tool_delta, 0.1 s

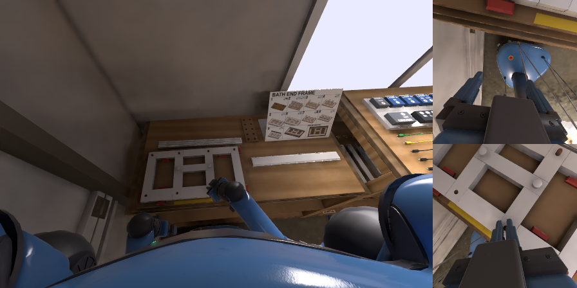R -27 741 242, -40 85 34, 65 0 76, 10. L -230 757 57, 0 100 0, 100 0 8, 94. Base. Head -4 56. Camera 1621, 0 83 56, 100 0 0

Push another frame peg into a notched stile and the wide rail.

R497501503500500500490 L500500500 B500500500
